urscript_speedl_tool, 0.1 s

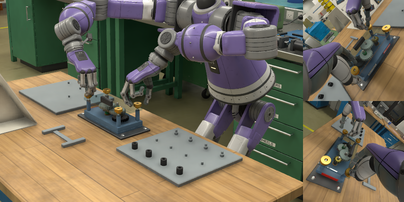R -211 560 1622, 0 100 -1, 57 -1 -82, 1, tips 17 44 121, 23 61 126, 6 58 126, -10 40 66. L -38 566 1539, 0 100 0, 97 0 24, 37, tips 15 -21 125, 24 -72 125, 6 -73 125, -10 -40 66. Base. Camera 662, 0 34 94, 100 -1 0

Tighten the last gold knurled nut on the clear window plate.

speedl(in_tool([-0.008, -0.006, -0.004, 0.00, 0.00, 0.17]), a=5) # right
rq_move(238) # right
set_thumb([0.000, 0.012, -0.006]) # right
set_index([0.000, 0.000, 0.000]) # right
set_middle([0.000, 0.000, 0.000]) # right
set_ring([0.000, 0.000, 0.000]) # right
speedl(in_tool([0.000, 0.000, 0.000, 0.00, 0.00, 0.00]), a=5) # left
rq_move(158) # left
set_thumb([0.000, 0.000, 0.000]) # left
set_index([0.000, 0.000, 0.000]) # left
set_middle([0.000, 0.000, 0.000]) # left
set_ring([0.000, 0.000, 0.000]) # left
set_base([0.000, 0.000, 0.00])
